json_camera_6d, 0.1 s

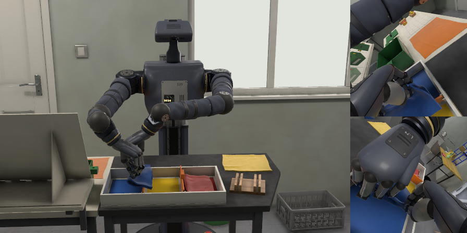R -154 202 1490, 1 97 25, 100 -2 3, 0, tips 15 46 121, 18 59 126, 3 56 124, -13 51 122, -28 53 110. L -156 174 1597, 1 97 25, 100 -2 3, 0, tips 15 -43 123, 25 -56 126, 3 -58 127, -13 -50 122, -28 -52 109. Base. Camera 661, -1 -97 -25
{"right": {"position": [-0.154, 0.202, 1.490], "rotation": [-0.032, -0.248, 0.968, 0.999, -0.019, 0.028], "gripper": 0.000, "thumb": [0.015, 0.046, 0.121], "index": [0.018, 0.059, 0.126], "middle": [0.003, 0.056, 0.124], "ring": [-0.013, 0.051, 0.122], "little": [-0.028, 0.053, 0.110]}, "left": {"position": [-0.156, 0.174, 1.597], "rotation": [-0.035, -0.246, 0.969, 0.999, -0.018, 0.031], "gripper": 0.000, "thumb": [0.015, -0.043, 0.123], "index": [0.025, -0.056, 0.126], "middle": [0.003, -0.058, 0.127], "ring": [-0.013, -0.050, 0.122], "little": [-0.028, -0.052, 0.109]}, "base": [0.000, 0.000, 0.000]}

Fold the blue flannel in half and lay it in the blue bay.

{"right": {"position": [-0.165, 0.209, 1.491], "rotation": [-0.030, -0.248, 0.968, 1.000, -0.016, 0.027], "gripper": 0.000, "thumb": [0.019, 0.070, 0.109], "index": [0.020, 0.039, 0.118], "middle": [0.004, 0.048, 0.121], "ring": [-0.013, 0.051, 0.122], "little": [-0.028, 0.053, 0.110]}, "left": {"position": [-0.167, 0.181, 1.598], "rotation": [-0.036, -0.247, 0.968, 0.999, -0.017, 0.033], "gripper": 0.000, "thumb": [0.020, -0.071, 0.108], "index": [0.020, -0.038, 0.117], "middle": [0.004, -0.046, 0.121], "ring": [-0.012, -0.049, 0.121], "little": [-0.028, -0.052, 0.109]}, "base": [0.000, 0.000, 0.000]}
